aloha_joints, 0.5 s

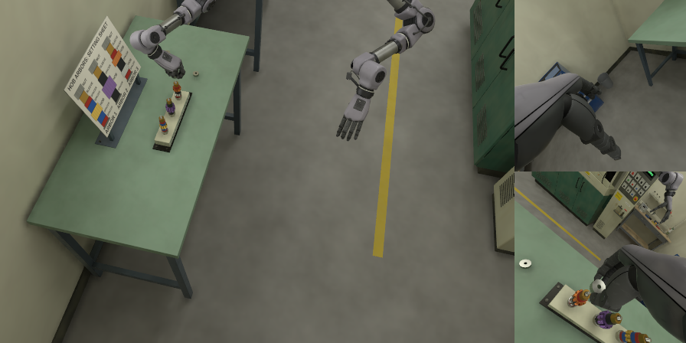R joints 26 20 69 53 -111 -109, 461 -343 205, 0 0 -100, -36 93 0, 22, tips 15 27 124, 22 64 125, 5 64 125, -12 42 56, -28 40 51. L joints -24 56 122 30 -54 33, 408 432 305, 0 0 -100, -100 0 0, 96, tips 15 12 123, 26 -105 124, 5 -106 125, -16 -106 122, -40 -102 103. Torso joints 738. Base. Camera 1473 570 1677, -45 -21 -87, -48 88 3
[-0.411, 0.970, 2.124, 0.527, -0.934, 0.570, 1.00, 0.015, 0.012, 0.123, 0.026, -0.105, 0.124, 0.005, -0.106, 0.125, -0.016, -0.106, 0.122, -0.040, -0.102, 0.103, 0.450, 0.341, 1.210, 0.917, -1.944, -1.908, 0.23, 0.015, 0.027, 0.124, 0.022, 0.064, 0.125, 0.005, 0.064, 0.125, -0.012, 0.042, 0.056, -0.028, 0.040, 0.051, 0.738, 0.000, 0.000, 0.000]

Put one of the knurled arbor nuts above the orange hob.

[-0.410, 0.969, 2.124, 0.528, -0.935, 0.569, 1.00, 0.015, 0.012, 0.123, 0.026, -0.105, 0.124, 0.005, -0.106, 0.125, -0.016, -0.106, 0.122, -0.040, -0.102, 0.103, 0.463, 0.328, 1.140, 0.886, -1.907, -1.956, 0.08, 0.017, 0.043, 0.120, 0.021, 0.056, 0.123, 0.005, 0.056, 0.122, -0.012, 0.043, 0.056, -0.027, 0.040, 0.051, 0.738, 0.000, 0.000, 0.000]
